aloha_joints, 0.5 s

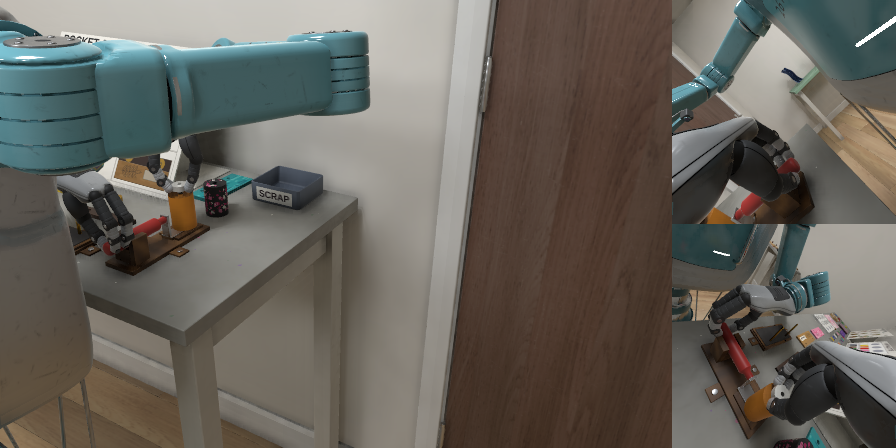R joints 98 23 -98 90 117 -57 -54, 454 1 893, 0 -1 -100, -34 94 -1, 18, tips 16 31 124, 24 62 124, 6 66 125. L joints 14 21 -28 131 -114 77 139, 306 7 849, 0 -39 -92, 1 92 -39, 16, tips 15 -33 123, 24 -64 125, 6 -64 124. Torso joints 250. Base. Camera -216 -665 1277, 78 43 -45, 49 -87 1
[0.245, 0.371, -0.490, 2.286, -1.994, 1.344, 2.430, 0.17, 0.015, -0.033, 0.123, 0.024, -0.064, 0.125, 0.006, -0.064, 0.124, 1.707, 0.400, -1.705, 1.567, 2.041, -0.991, -0.938, 0.19, 0.016, 0.031, 0.124, 0.024, 0.062, 0.124, 0.006, 0.066, 0.125, 0.250, 0.000, 0.000, 0.000]

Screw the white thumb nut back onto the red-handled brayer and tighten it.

[0.245, 0.372, -0.490, 2.286, -1.993, 1.344, 2.430, 0.01, 0.018, -0.051, 0.116, 0.022, -0.052, 0.121, 0.006, -0.055, 0.120, 1.993, 0.434, -2.063, 1.909, 1.435, -0.513, 0.350, 0.03, 0.016, 0.047, 0.119, 0.022, 0.057, 0.123, 0.006, 0.054, 0.121, 0.249, 0.000, 0.000, 0.000]
